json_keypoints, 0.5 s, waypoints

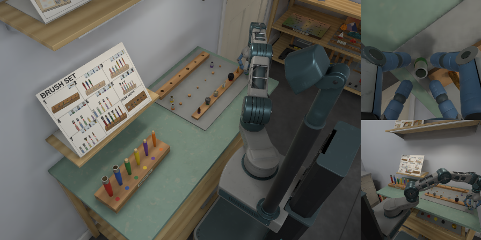R 428 -578 51, 0 0 -100, 99 17 0, 47, tips 0 -33 157, 32 0 157, 0 33 157, -33 0 157. Base. Camera -86 751 1184, 39 -52 -76, -80 -60 0
{"arm": {"points": [427.5, -578.9, 171.0, 394.9, -583.8, 50.9, 460.6, -572.8, 51.1], "thumb": [0.0, -33.0, 157.4], "index": [32.5, 0.0, 157.1], "middle": [0.0, 32.7, 157.1], "ring": [-32.5, 0.0, 157.2]}, "base": [0.0, 0.0, 0.000]}

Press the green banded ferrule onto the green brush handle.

{"arm": {"points": [427.6, -578.6, 162.0, 395.3, -583.9, 41.9, 460.9, -572.9, 42.2], "thumb": [0.0, -32.9, 157.5], "index": [32.7, 0.0, 157.2], "middle": [0.0, 32.5, 156.9], "ring": [-32.4, 0.0, 157.0]}}
